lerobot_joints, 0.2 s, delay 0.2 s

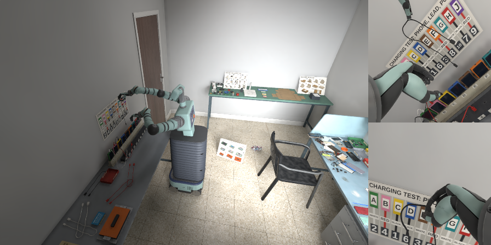R joints 124 12 -64 34 82 -63 91, 666 158 1314, 35 56 -75, 93 -15 33, 0, tips 15 34 91, 16 44 92, 5 38 54. L joints 96 92 -66 131 83 -81 96, 499 243 1145, 34 0 -94, -94 0 -34, 28, tips 13 -19 104, 18 -59 105, 4 -60 105. Torso joints 236. Base. Camera -325 1644 2147, 18 -81 -55, -98 -21 -1
{"right_j1.pos": 124.3, "right_j2.pos": 12.3, "right_j3.pos": -64.3, "right_j4.pos": 34.4, "right_j5.pos": 82.3, "right_j6.pos": -62.9, "right_j7.pos": 91.2, "right_grip.pos": 0, "right_thumb_x.pos": 14.5, "right_thumb_y.pos": 33.5, "right_thumb_z.pos": 90.7, "right_index_x.pos": 16.2, "right_index_y.pos": 44.4, "right_index_z.pos": 91.5, "right_middle_x.pos": 5.3, "right_middle_y.pos": 37.6, "right_middle_z.pos": 53.9, "left_j1.pos": 96.2, "left_j2.pos": 91.8, "left_j3.pos": -66.2, "left_j4.pos": 131.3, "left_j5.pos": 83.3, "left_j6.pos": -80.8, "left_j7.pos": 95.8, "left_grip.pos": 35, "left_thumb_x.pos": 12.9, "left_thumb_y.pos": -19.0, "left_thumb_z.pos": 104.1, "left_index_x.pos": 18.0, "left_index_y.pos": -59.5, "left_index_z.pos": 104.9, "left_middle_x.pos": 3.5, "left_middle_y.pos": -59.7, "left_middle_z.pos": 105.1, "t1.pos": 235.5, "forward.pos": 0.0, "left.pos": 0.0, "turn_left.pos": 0.0}

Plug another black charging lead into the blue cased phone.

{"right_j1.pos": 124.2, "right_j2.pos": 12.6, "right_j3.pos": -64.3, "right_j4.pos": 34.7, "right_j5.pos": 82.3, "right_j6.pos": -63.0, "right_j7.pos": 91.3, "right_grip.pos": 0, "right_thumb_x.pos": 15.2, "right_thumb_y.pos": 36.9, "right_thumb_z.pos": 88.8, "right_index_x.pos": 16.7, "right_index_y.pos": 41.3, "right_index_z.pos": 90.0, "right_middle_x.pos": 5.2, "right_middle_y.pos": 37.6, "right_middle_z.pos": 53.8, "left_j1.pos": 96.3, "left_j2.pos": 91.6, "left_j3.pos": -66.2, "left_j4.pos": 131.3, "left_j5.pos": 83.3, "left_j6.pos": -81.1, "left_j7.pos": 96.0, "left_grip.pos": 35, "left_thumb_x.pos": 12.7, "left_thumb_y.pos": -18.4, "left_thumb_z.pos": 104.1, "left_index_x.pos": 17.7, "left_index_y.pos": -60.3, "left_index_z.pos": 104.8, "left_middle_x.pos": 3.1, "left_middle_y.pos": -60.3, "left_middle_z.pos": 104.9, "t1.pos": 235.6, "forward.pos": 0.0, "left.pos": 0.3, "turn_left.pos": 0.0}
